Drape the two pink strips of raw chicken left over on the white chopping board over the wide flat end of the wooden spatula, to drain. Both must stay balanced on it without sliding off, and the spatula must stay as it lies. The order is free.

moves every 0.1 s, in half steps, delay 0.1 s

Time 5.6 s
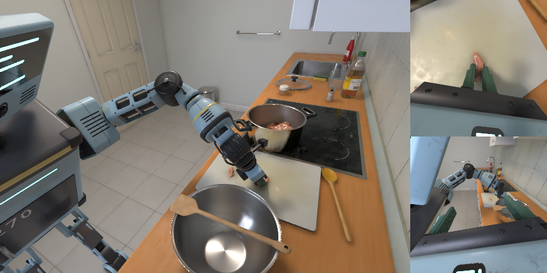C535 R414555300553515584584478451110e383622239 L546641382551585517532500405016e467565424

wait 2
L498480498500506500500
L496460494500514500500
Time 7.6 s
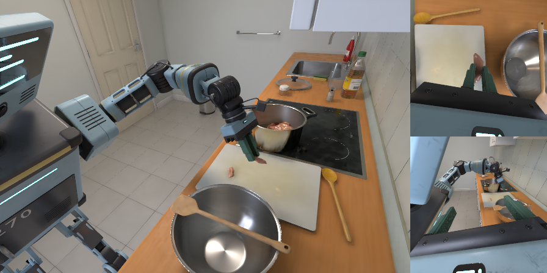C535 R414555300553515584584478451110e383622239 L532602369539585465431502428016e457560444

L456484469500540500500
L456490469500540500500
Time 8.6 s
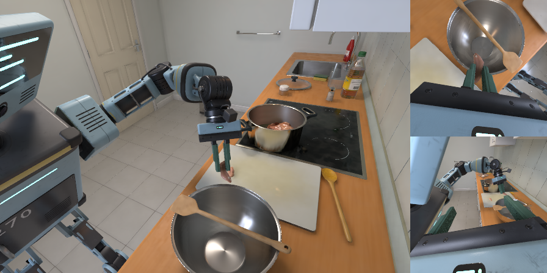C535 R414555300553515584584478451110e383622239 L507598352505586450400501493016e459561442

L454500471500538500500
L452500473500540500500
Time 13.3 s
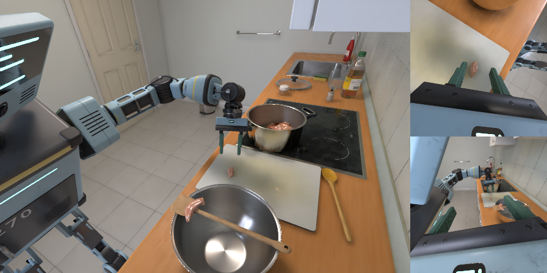C535 R414555300553515584584478451110e383622239 L518622398492587451401500515052e453578459

L505556508
L502540506
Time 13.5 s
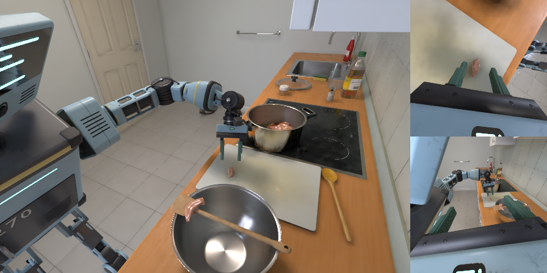C535 R414555300553515584584478451110e383622239 L519630399493586450401500513052e452580460

L502520504
L500506502
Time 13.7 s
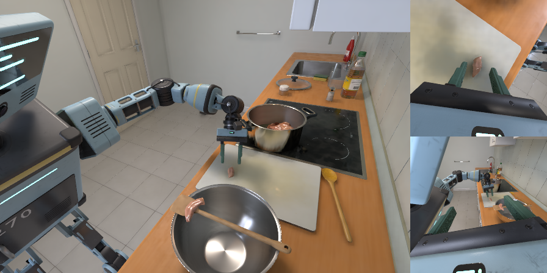C535 R414555300553515584584478451110e383622239 L519633399494587450401500513052e452581460

hold
hold
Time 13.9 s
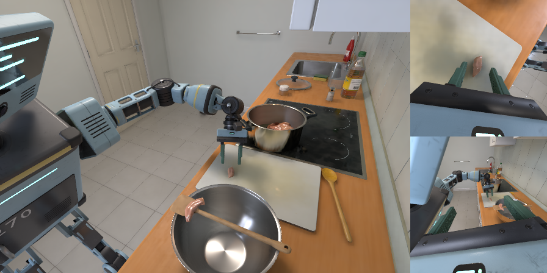C535 R414555300553515584584478451110e383622239 L519634399494587450401500513052e452582460

L501512490500504500500
L503526482500506500500
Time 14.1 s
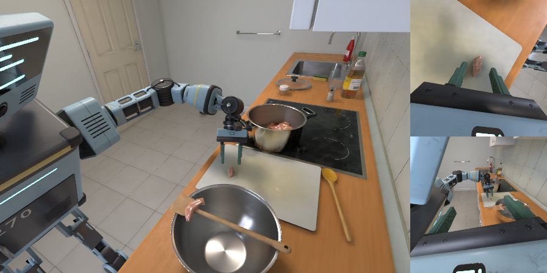C535 R414555300553515584584478451110e383622239 L519634399494586450401500513052e452582460

L501532484500506500500
L499530492e506516498
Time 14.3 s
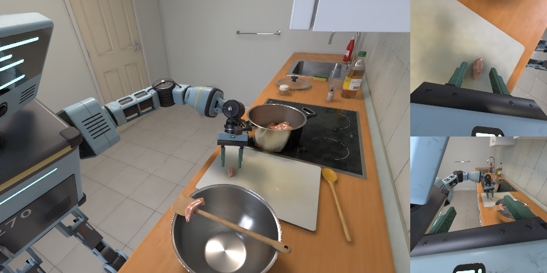C535 R414555300553515584584478451110e383622239 L519637397492587451401500515052e454582459

L500524500e502514500
L500516502
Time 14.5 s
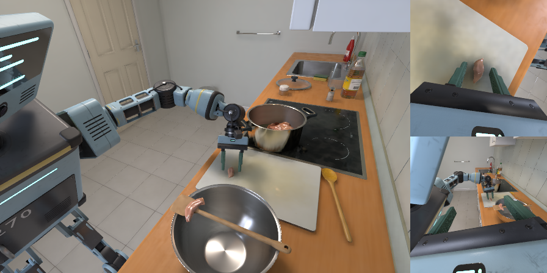C535 R414555300553515584584478451110e383622239 L519641397492587451401500517052e454583458

L502506498
hold
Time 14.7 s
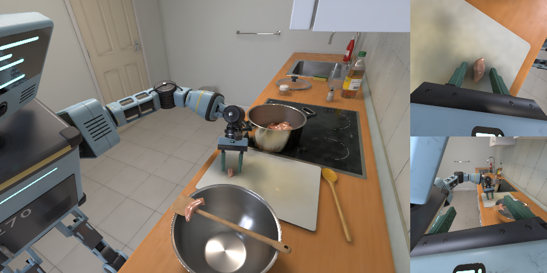C535 R414555300553515584584478451110e383622239 L519642397492587451401500516052e455584458

hold
L500500502500500500465
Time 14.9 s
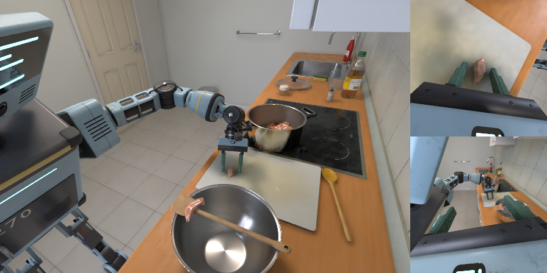C535 R414555300553515584584478451110e383622239 L519642396492587451401500516052e455584458

hold
hold
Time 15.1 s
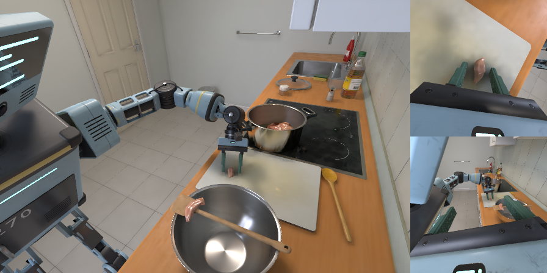C535 R414555300553515584584478451110e383622239 L519642397492587451401500516043e455584458

hold
hold
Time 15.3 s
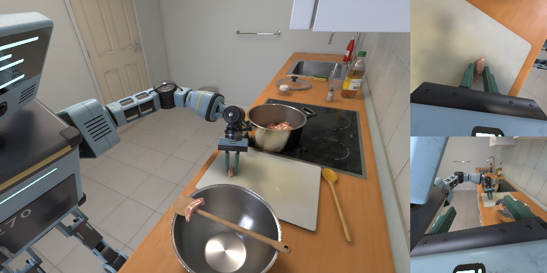C535 R414555300553515584584478451110e383622239 L519642397492587451401500516017e455584458

L500500500500500500497
hold
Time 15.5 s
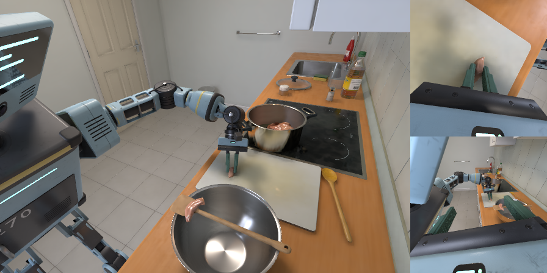C535 R414555300553515584584478451110e383622239 L519642397492587451401500516015e455584458

hold
hold
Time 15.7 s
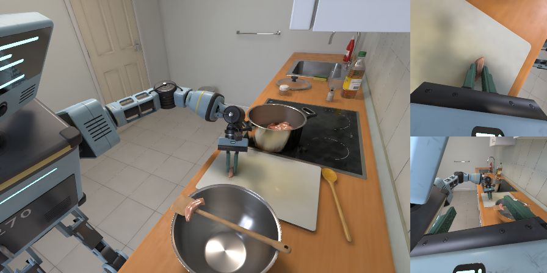C535 R414555300553515584584478451110e383622239 L519642397492587451401500516015e455584458

hold
L496480496
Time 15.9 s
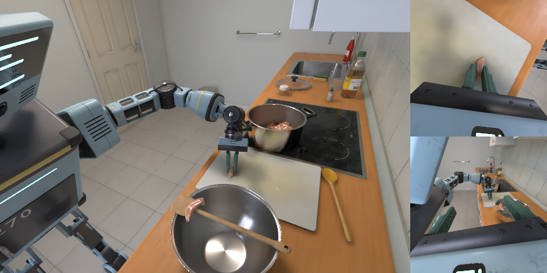C535 R414555300553515584584478451110e383622239 L519642397492587451401500516015e455584458

L493454492500502500503
L493428490500506500500
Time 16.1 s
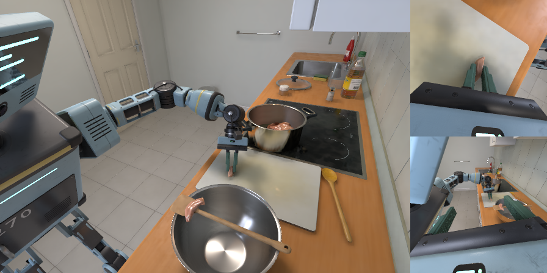C535 R414555300553515584584478451110e383622239 L519639396492586451401500516015e454584458

L489412487500510500500
L487402483500512500497
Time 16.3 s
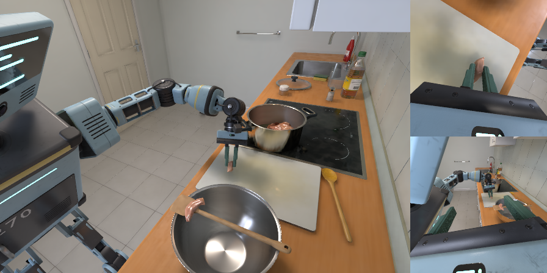C535 R414555300553515584584478451110e383622239 L518631395490586451402500519018e454581458

L484400477502512500500
L475404466502512500500
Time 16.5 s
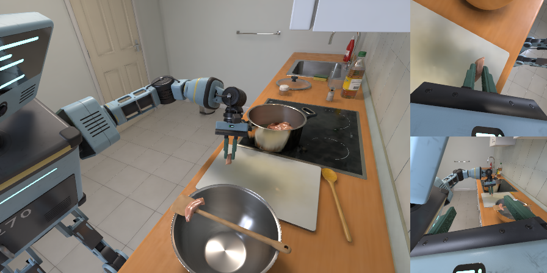C535 R414555300553515584584478451110e383622239 L516620393488587451403500523015e454578457

L467414452500510500500
L455434437500512500500e505478484
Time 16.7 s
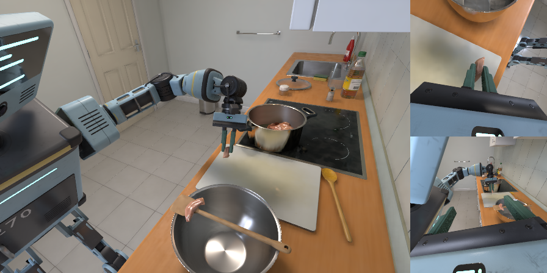C535 R414555300553515584584478451110e383622239 L513610389487587452404500527015e455574456

L449454425500512500500e507480481
L442474418500512500500e509486481
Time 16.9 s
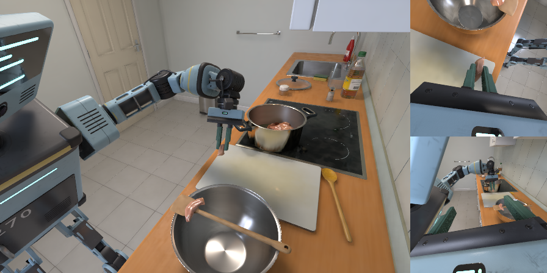C535 R414555300553515584584478451110e383622239 L508603381485587453405500532015e455571454

L440486414500510500500
L440496414500510500500
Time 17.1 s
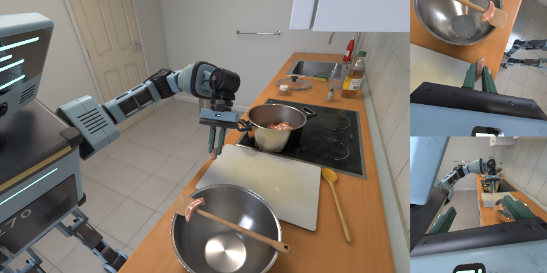C535 R414555300553515584584478451110e383622239 L502601372483587454406501535015e456569452

L440498414500512500500
L442500416500512500500
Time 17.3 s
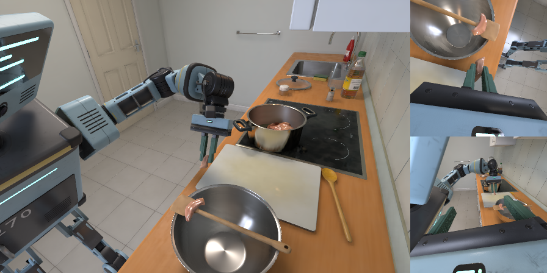C535 R414555300553515584584478451110e383622239 L495600363481587454408501539015e458567449

L444500418500510500500
L451502427500508500500e515486461
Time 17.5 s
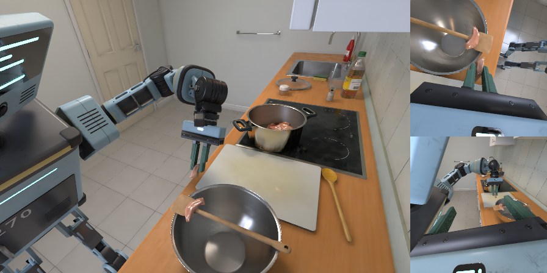C535 R414555300553515584584478451110e383622239 L489601354479587456410500543015e459565445

L458506439500508500500e516496465
L467516454e512498473
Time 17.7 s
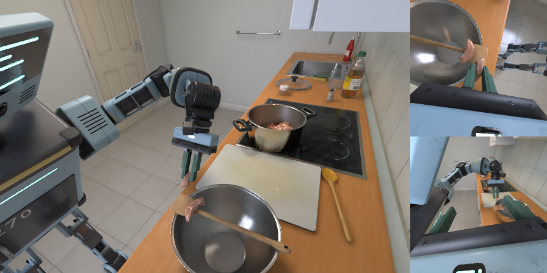C535 R414555300553515584584478451110e383622239 L483601346478587457411500546015e461563440

L477522466498502500500
L487526481
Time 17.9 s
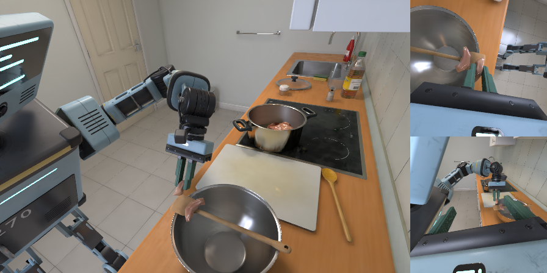C535 R414555300553515584584478451110e383622239 L480603342477587457412500547015e462563437

L493524492
hold
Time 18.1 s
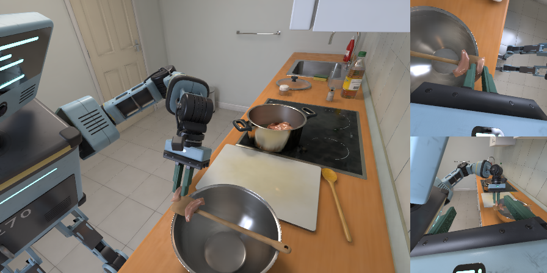C535 R414555300553515584584478451110e383622239 L479606340477587457412500547015e463563436

hold
L500500500
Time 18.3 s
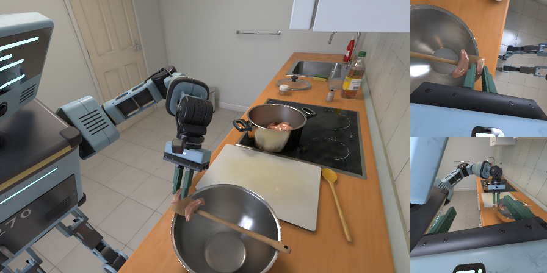C535 R414555300553515584584478451110e383622239 L479607340477587457412500547015e463563436

hold
hold
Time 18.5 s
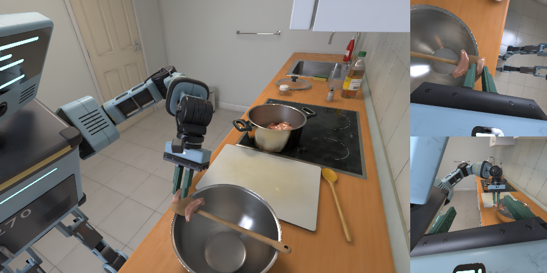C535 R414555300553515584584478451110e383622239 L479607340477587456412501547015e463563436

L498510496
L495520492
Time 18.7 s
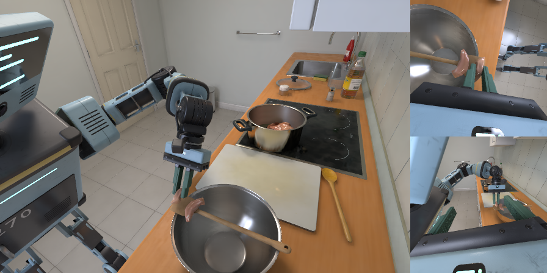C535 R414555300553515584584478451110e383622239 L479607340477587456412501547015e463563436

L495522492
L498520496
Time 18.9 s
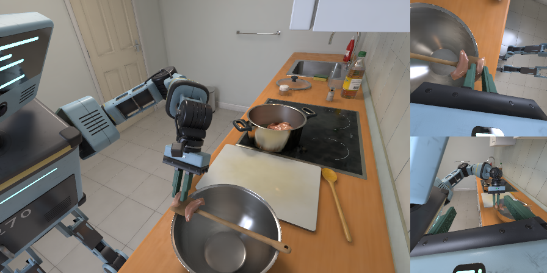C535 R414555300553515584584478451110e383622239 L478609339477587456412501547015e463564436

L500514500
L500510500
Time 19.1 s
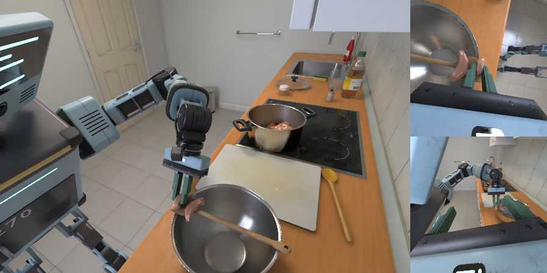C535 R414555300553515584584478451110e383622239 L478611338477587457412500547015e463564435

hold
hold
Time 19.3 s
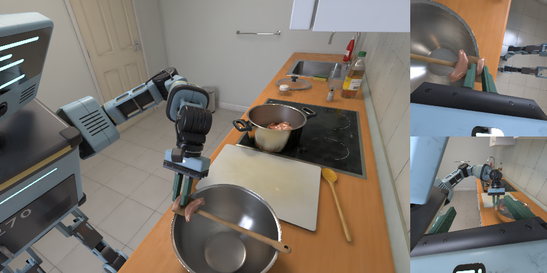C535 R414555300553515584584478451110e383622239 L478612338477587457412500547015e464565435

hold
L500500500500500500512
hold
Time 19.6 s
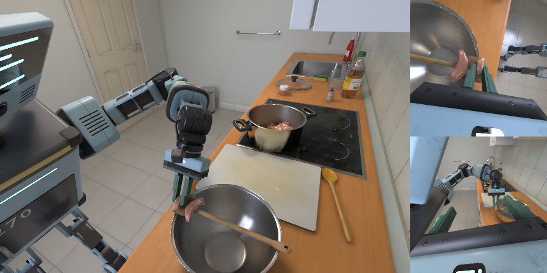C535 R414555300553515584584478451110e383622239 L478612338477587457412501547015e464565435

hold
hold
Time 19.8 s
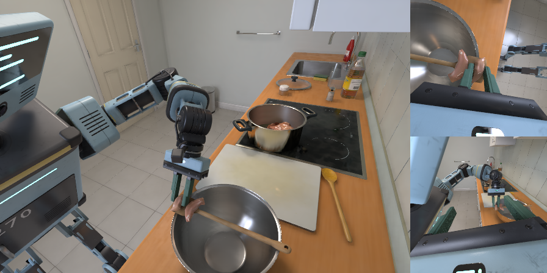C535 R414555300553515584584478451110e383622239 L478612338477587457412501547027e464565435

L500494502
L500486504
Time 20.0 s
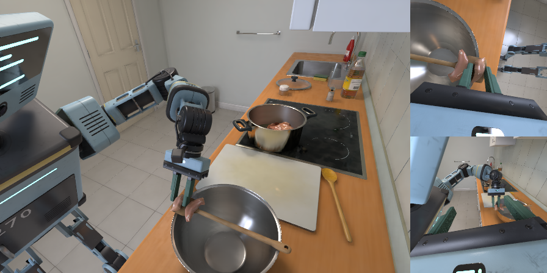C535 R414555300553515584584478451110e383622239 L478612338477587457412500547027e464565435

L500476506
L501466508
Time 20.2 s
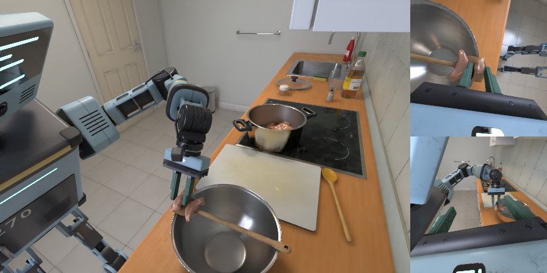C535 R414555300553515584584478451110e383622239 L478611339477587457412501547027e463564436

L499454514500500500540
L494444523500500500540
